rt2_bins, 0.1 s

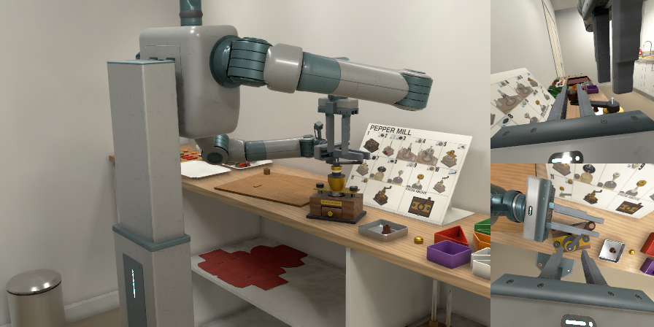R 513 -123 229, 0 0 -100, 8 -100 0, 46. L 586 -166 201, -1 -100 0, -100 1 0, 22. Base. Camera -841 -1401 607, 59 78 -22, 79 -61 -3

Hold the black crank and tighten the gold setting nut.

0 128 128 128 128 128 136 163 128 131 129 128 128 128 237 128 128 128
